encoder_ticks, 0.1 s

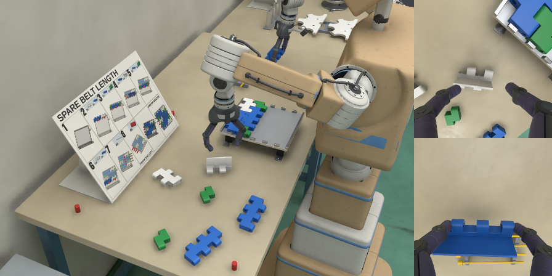R joints 118 51 -119 108 -73 7 56, 405 -360 974, 13 0 -99, 0 100 0, 92, tips 0 -55 146, 0 54 147. L joints 115 24 -123 112 -62 14 -142, 360 214 943, -3 1 -100, -72 -69 1, 69, tips 0 43 146, 0 -42 146. Torso joints 522. Base. Camera -116 1219 1830, 37 -70 -61, -88 -47 0
3385,2623,691,3277,1217,2128,2680,92,0,-55,146,0,54,147,3358,2325,652,3319,1340,2205,428,69,0,43,146,0,-42,146,522,0,0,2048

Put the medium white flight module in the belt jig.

3387,2623,692,3278,1215,2129,2681,77,0,-28,145,0,16,142,3364,2367,591,3322,1376,2179,287,70,0,44,146,0,-43,146,521,0,0,2048
